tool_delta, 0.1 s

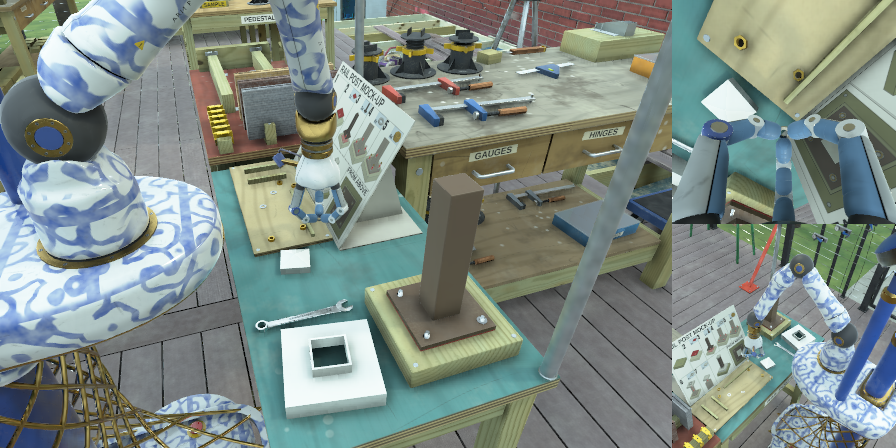R -44 528 771, -1 100 -3, 86 3 51, 10, tips 0 -13 132, 12 7 132, -12 6 132. Base. Camera 1349, -1 57 82, 100 2 0

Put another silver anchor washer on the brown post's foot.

R449514491500499498490t500503498i496497497m504498497 B500500500
